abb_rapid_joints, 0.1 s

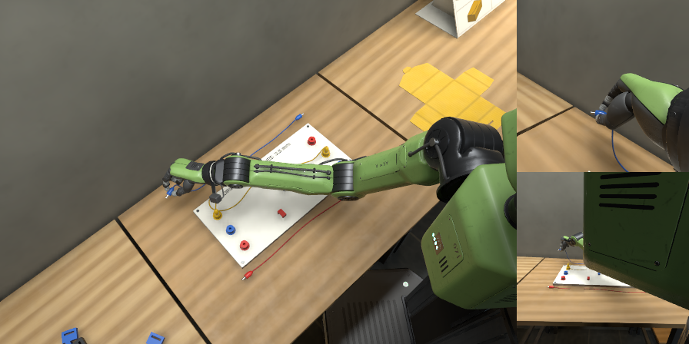R joints 23 18 83 -41 41, 695 -311 118, 56 11 -82, 74 -51 44, 1, tips 15 35 124, 16 58 125, 7 45 63, -11 43 56. Torso joints 717. Base. Camera 415 230 1104, 3 -51 -86, -100 4 -6
MoveAbsJ [22.9,17.5,83.2,-41.1,41.1], vmax, fine, tool0;
g_MoveTo 1.2;
Set_thumb [14.8,35.4,123.7];
Set_index [15.9,58.2,125.0];
Set_middle [6.6,45.1,62.7];
Set_ring [-10.7,43.0,55.8];
Set_torso [717.1];
Set_base [0.0,0.0,0.0];

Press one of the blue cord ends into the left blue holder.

MoveAbsJ [19.7,18.9,88.6,-39.7,35.5], vmax, fine, tool0;
g_MoveTo 0.5;
Set_thumb [17.1,47.5,119.7];
Set_index [17.8,47.1,120.9];
Set_middle [6.6,45.1,62.5];
Set_ring [-10.8,43.0,55.7];
